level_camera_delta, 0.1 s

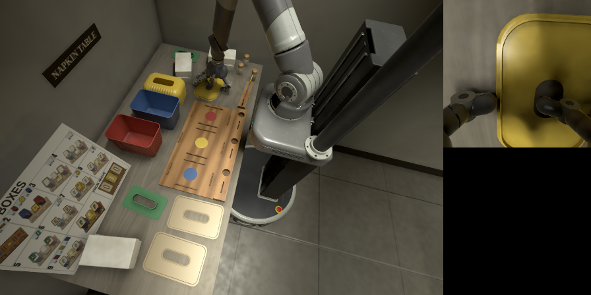R 23 832 840, 0 100 0, -94 0 35, 48, tips 0 -37 158, 30 125 157, 0 34 160, -30 125 157. Base. Camera 836, 6 88 48, 100 -7 0

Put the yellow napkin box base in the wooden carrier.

R500500500500500500493t500505500i500500499m500495501r500500500 B500500500
